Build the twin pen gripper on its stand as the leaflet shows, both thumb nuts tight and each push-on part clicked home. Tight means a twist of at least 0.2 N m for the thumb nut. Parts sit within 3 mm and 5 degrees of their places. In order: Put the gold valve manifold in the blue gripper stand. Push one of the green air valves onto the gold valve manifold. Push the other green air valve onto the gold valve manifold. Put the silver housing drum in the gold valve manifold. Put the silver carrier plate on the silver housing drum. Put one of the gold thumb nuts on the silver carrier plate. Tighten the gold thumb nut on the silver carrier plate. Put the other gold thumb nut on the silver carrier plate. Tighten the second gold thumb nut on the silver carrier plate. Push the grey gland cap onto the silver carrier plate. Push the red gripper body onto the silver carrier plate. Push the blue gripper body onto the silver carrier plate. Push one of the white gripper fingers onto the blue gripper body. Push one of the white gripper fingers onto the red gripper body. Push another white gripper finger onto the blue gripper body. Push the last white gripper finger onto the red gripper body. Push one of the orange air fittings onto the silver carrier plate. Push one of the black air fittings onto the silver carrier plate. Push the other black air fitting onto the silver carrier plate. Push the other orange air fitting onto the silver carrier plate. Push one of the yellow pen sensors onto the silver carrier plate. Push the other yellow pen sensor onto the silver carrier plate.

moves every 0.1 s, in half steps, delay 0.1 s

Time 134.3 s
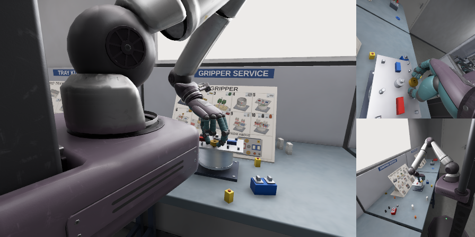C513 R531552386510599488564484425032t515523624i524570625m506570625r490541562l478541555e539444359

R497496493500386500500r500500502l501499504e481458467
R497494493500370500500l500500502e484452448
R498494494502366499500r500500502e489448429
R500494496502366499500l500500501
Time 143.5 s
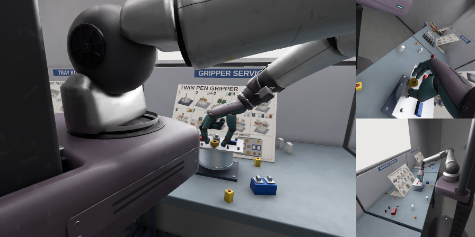C513 R531552385485599503402485515033t514523624i523570625m506570625r490540566l478539560e562478296

R498502505498364501500
R495502504498372501500i500497500m500496500
R497500503497410499500t500504500i500497500m500496500
R496498502497452499500t500499500i500497500m500496500
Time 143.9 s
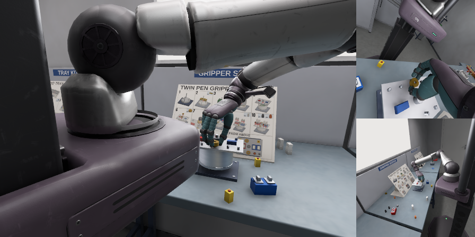C513 R531552385486599493415484449025t515527624i523568625m506567625r490540566l478539560e566481323

Rt499499500i500497500m500498500
Ri500497501m500501500
Ri500497501
R499500498500508500500i500496500
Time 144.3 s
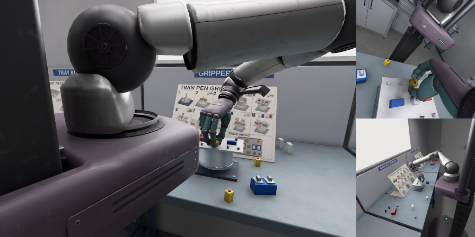C513 R531552386489599489428484433024t515526624i523564626m506565625r490540566l478539560e565481329

R499500498500544500500t500501500i500498500m500499500e504504455
R500500496502586499500t500507499i500496499m500496499r500500499l501500499
R502500495502618499500t501511497i499494498m500495498r500500497l501500497e500504369
R501500493502632499500t502512497i499493497m500495498
